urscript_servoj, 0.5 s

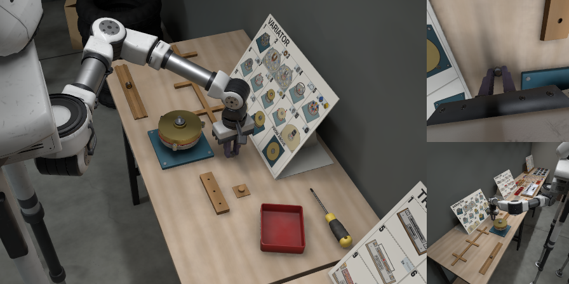R joints -67 98 106 108 87 72 -135, 700 123 856, 0 0 -100, -100 -9 0, 18. Torso joints 669. Base. Camera 248 -831 1982, 26 64 -72, 93 -36 3
servoj([-1.1648, 1.7072, 1.8541, 1.8840, 1.5238, 1.2584, -2.3549])
rq_move(213)
set_torso([0.669])
set_base([0.000, 0.000, 0.0000])

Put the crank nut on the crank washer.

servoj([-1.2001, 1.7734, 1.7779, 1.9056, 1.4413, 1.3094, -2.3481])
rq_move(255)
set_base([0.000, 0.000, 0.0001])
